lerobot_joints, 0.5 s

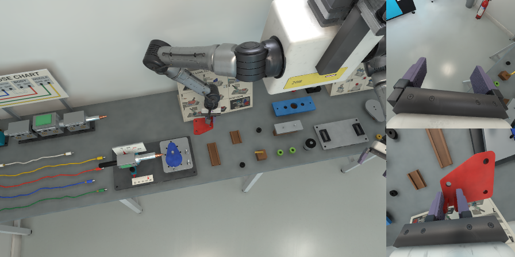R joints -60 50 -37 117 -38 -47 -84, -62 -310 176, 25 -5 -97, -19 -98 0, 26. L joints -22 34 1 118 67 -46 132, 372 278 320, 59 -58 -56, -73 -69 -5, 94. Torso joints 715. Base. Camera 538 -514 1411, -42 8 -91, 21 98 -1
{"right_j1.pos": -60.4, "right_j2.pos": 50.1, "right_j3.pos": -37.1, "right_j4.pos": 116.8, "right_j5.pos": -38.3, "right_j6.pos": -47.0, "right_j7.pos": -84.1, "right_grip.pos": 27, "left_j1.pos": -22.4, "left_j2.pos": 33.8, "left_j3.pos": 0.9, "left_j4.pos": 117.9, "left_j5.pos": 66.7, "left_j6.pos": -45.7, "left_j7.pos": 131.8, "left_grip.pos": 100, "t1.pos": 715.5, "forward.pos": 0.0, "left.pos": 0.0, "turn_left.pos": 0.0}

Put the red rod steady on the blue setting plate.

{"right_j1.pos": -51.8, "right_j2.pos": 59.7, "right_j3.pos": -39.9, "right_j4.pos": 121.1, "right_j5.pos": -19.8, "right_j6.pos": -60.7, "right_j7.pos": -41.7, "right_grip.pos": 0, "left_j1.pos": -22.4, "left_j2.pos": 33.8, "left_j3.pos": 0.9, "left_j4.pos": 117.9, "left_j5.pos": 66.7, "left_j6.pos": -45.7, "left_j7.pos": 131.8, "left_grip.pos": 100, "t1.pos": 715.4, "forward.pos": 0.1, "left.pos": 0.0, "turn_left.pos": 0.0}
